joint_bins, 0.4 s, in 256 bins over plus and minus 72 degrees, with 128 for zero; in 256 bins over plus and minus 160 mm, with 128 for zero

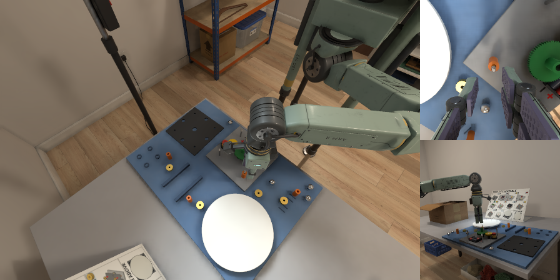R joints -65 104 79 114 73 94 -2, 656 40 105, 0 0 -100, -76 -65 0, 28. Torso joints 555. Base. Camera 894 138 666, -34 -40 -85, -71 70 -4

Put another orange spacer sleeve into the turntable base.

101 123 124 136 130 131 147 60 128 128 128 128
